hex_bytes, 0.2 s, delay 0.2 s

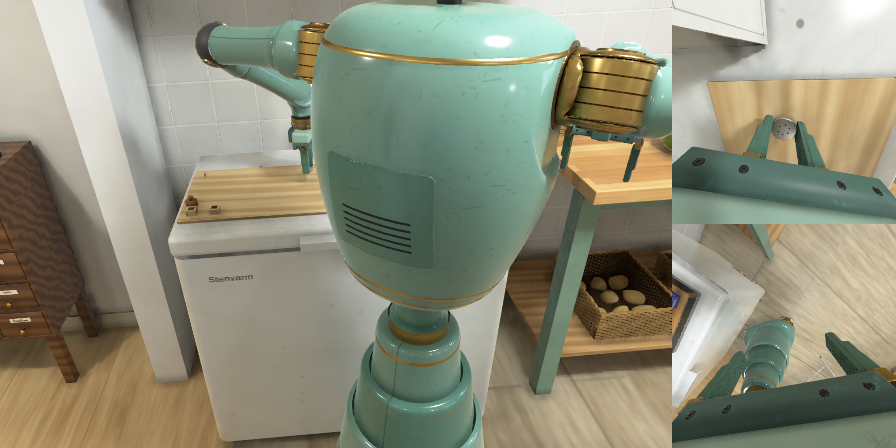R 518 474 953, 0 100 0, 81 0 -58, 110. L -106 619 1324, 0 100 0, -18 0 -98, 31. Base. Camera 673, -2 52 85, 100 4 0

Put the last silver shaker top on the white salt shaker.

80080080080080080000094680B76080180066EFFF800800800
